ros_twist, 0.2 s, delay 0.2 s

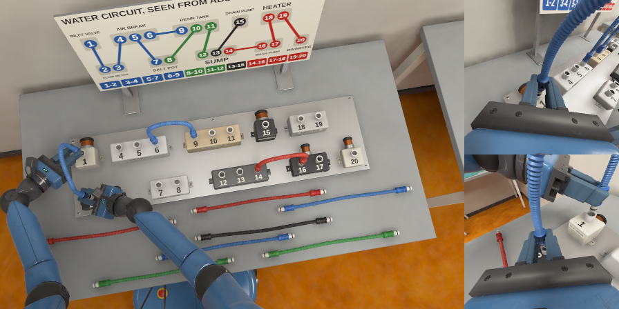R 476 230 118, 38 82 -43, 91 -42 1, 20. L 614 243 145, 65 -64 -42, -70 -71 1, 20. Base. Camera 270 -198 1361, 21 -4 -98, -16 -99 0

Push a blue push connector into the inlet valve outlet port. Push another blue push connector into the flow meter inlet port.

right_twist: {linear: {x: 0.001, y: 0.002, z: -0.004}, angular: {x: 0.00, y: 0.00, z: 0.00}}
right_gripper: {position: 0.000}
left_twist: {linear: {x: 0.007, y: -0.001, z: -0.006}, angular: {x: 0.00, y: 0.00, z: 0.00}}
left_gripper: {position: 0.000}
cmd_vel: {linear: {x: 0.000, y: 0.000}, angular: {z: 0.00}}
